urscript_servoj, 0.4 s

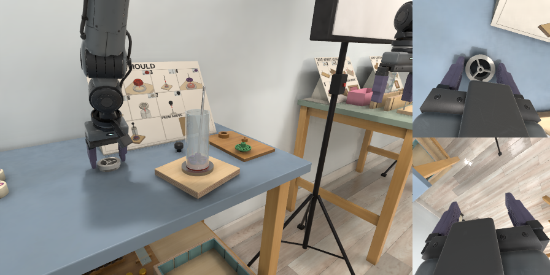R joints -30 8 -19 116 28 -85 -8, 238 -196 189, 0 0 -100, 0 -100 0, 94. L joints 14 52 -74 44 -5 0 102, 311 612 26, 34 15 -93, 41 -91 0, 67. Torso joints 785. Base. Camera -340 463 320, 92 -18 -35, -19 -98 1
servoj([-0.5155, 0.1376, -0.3252, 2.0179, 0.4918, -1.4766, -0.1403]) # right
rq_move(0) # right
servoj([0.2424, 0.9063, -1.2978, 0.7649, -0.0830, -0.0085, 1.7843]) # left
rq_move(74) # left
set_torso([0.785])
set_base([0.000, 0.000, 0.0000])

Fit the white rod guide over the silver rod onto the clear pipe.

rq_move(127) # left
set_base([0.000, 0.000, 0.0002])
